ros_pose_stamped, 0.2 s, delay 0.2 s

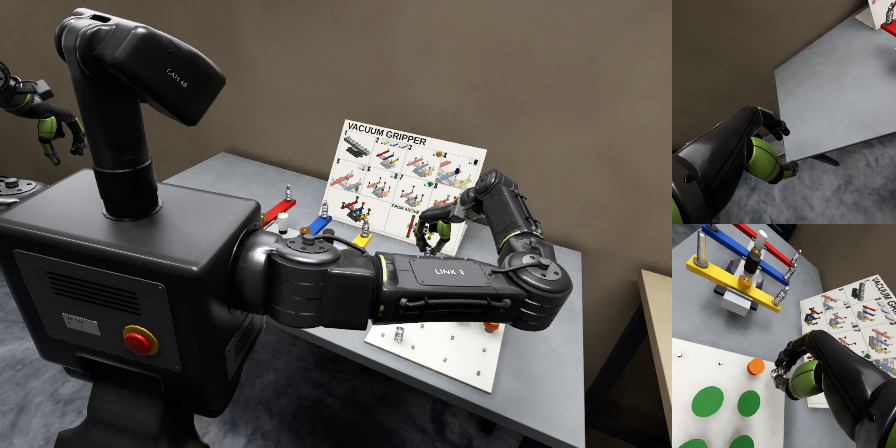R 485 -389 102, 1 0 -100, 51 86 0, 9, tips 15 35 124, 24 60 125, 6 59 125, -9 41 58, -21 40 53. L 328 420 266, 0 0 -100, -100 0 0, 42, tips 15 -19 124, 23 -76 125, 6 -76 125, -10 -40 66, -21 -39 59. Base. Camera -358 -343 660, 83 18 -53, 25 -97 6
right_pose: {position: {x: 0.4848, y: -0.3887, z: 0.1021}, orientation: {x: 0.262, y: 0.965, z: 0.000, w: 0.003}}
right_gripper: {position: 0.0093}
right_thumb: {thumb_x: 0.0147, thumb_y: 0.0351, thumb_z: 0.1237}
right_index: {index_x: 0.0241, index_y: 0.0595, index_z: 0.1251}
right_middle: {middle_x: 0.0063, middle_y: 0.0593, middle_z: 0.1246}
right_ring: {ring_x: -0.0095, ring_y: 0.0406, ring_z: 0.0579}
right_little: {little_x: -0.0212, little_y: 0.0400, little_z: 0.0528}
left_pose: {position: {x: 0.3285, y: 0.4205, z: 0.2662}, orientation: {x: -0.708, y: 0.706, z: 0.001, w: 0.000}}
left_gripper: {position: 0.0422}
left_thumb: {thumb_x: 0.0151, thumb_y: -0.0186, thumb_z: 0.1244}
left_index: {index_x: 0.0233, index_y: -0.0758, index_z: 0.1253}
left_middle: {middle_x: 0.0061, middle_y: -0.0757, middle_z: 0.1252}
left_ring: {ring_x: -0.0098, ring_y: -0.0402, ring_z: 0.0657}
left_little: {little_x: -0.0211, little_y: -0.0387, little_z: 0.0593}
base: {forward: 0.0000, left: 0.0000, turn_left: 0.000}

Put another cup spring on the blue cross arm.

right_pose: {position: {x: 0.4491, y: -0.3026, z: 0.1375}, orientation: {x: 0.184, y: 0.983, z: -0.001, w: 0.002}}
right_gripper: {position: 0.0000}
right_thumb: {thumb_x: 0.0156, thumb_y: 0.0422, thumb_z: 0.1217}
right_index: {index_x: 0.0227, index_y: 0.0567, index_z: 0.1239}
right_middle: {middle_x: 0.0061, middle_y: 0.0558, middle_z: 0.1229}
right_ring: {ring_x: -0.0105, ring_y: 0.0418, ring_z: 0.0566}
right_little: {little_x: -0.0212, little_y: 0.0410, little_z: 0.0518}
left_pose: {position: {x: 0.3282, y: 0.4208, z: 0.2661}, orientation: {x: -0.708, y: 0.706, z: 0.000, w: 0.000}}
left_gripper: {position: 0.0426}
left_thumb: {thumb_x: 0.0150, thumb_y: -0.0187, thumb_z: 0.1244}
left_ring: {ring_x: -0.0099, ring_y: -0.0402, ring_z: 0.0659}
left_little: {little_x: -0.0216, little_y: -0.0387, little_z: 0.0593}
base: {forward: 0.0000, left: 0.0001, turn_left: 0.000}
